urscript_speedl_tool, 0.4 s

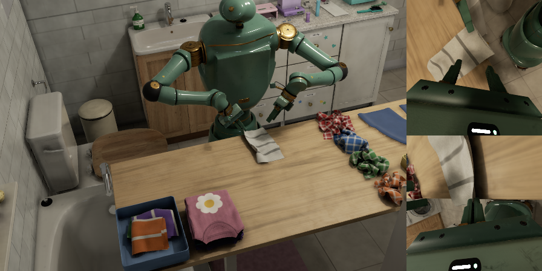R 103 1216 1582, 57 82 -9, -80 53 -28, 3. L 235 1159 1581, -55 83 -12, 43 40 81, 56. Base. Camera 1243, -4 62 79, 100 7 0

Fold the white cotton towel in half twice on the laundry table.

speedl(in_tool([0.000, 0.000, 0.000, 0.00, 0.00, 0.00]), a=5) # right
rq_move(246) # right
speedl(in_tool([0.009, 0.046, 0.007, 0.16, 0.14, 0.62]), a=5) # left
rq_move(124) # left
set_base([0.000, 0.000, 0.000])
